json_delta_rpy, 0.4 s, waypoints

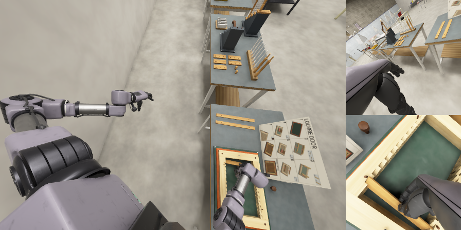R 530 -327 31, 60 38 -70, -57 -41 -71, 0, tips 14 39 124, 21 54 125, 5 54 125, -12 43 55, -28 40 51. L 361 438 260, 0 0 -100, -100 0 0, 96, tips 15 12 123, 26 -105 124, 5 -106 125, -16 -106 122, -40 -102 103. Base. Camera 203 40 954, 30 27 -92, 67 -74 0

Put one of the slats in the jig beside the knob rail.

{"right": {"position": {"x": 6.5, "y": 4.0, "z": -5.5}, "rotation": {"roll": 0.0, "pitch": 0.4, "yaw": 0.4}, "thumb": {"thumb_x": 0.7, "thumb_y": 3.5, "thumb_z": -1.5}, "index": {"index_x": 0.0, "index_y": -1.9, "index_z": -0.9}, "middle": {"middle_x": 0.0, "middle_y": -1.0, "middle_z": -1.1}, "ring": {"ring_x": 0.2, "ring_y": -0.8, "ring_z": 0.6}, "little": {"little_x": 0.2, "little_y": 0.1, "little_z": 0.0}}, "left": {"position": {"x": 0.5, "y": -0.1, "z": 0.1}}, "base": {"forward": 0.2, "left": -0.1, "turn_left": 0.0}}
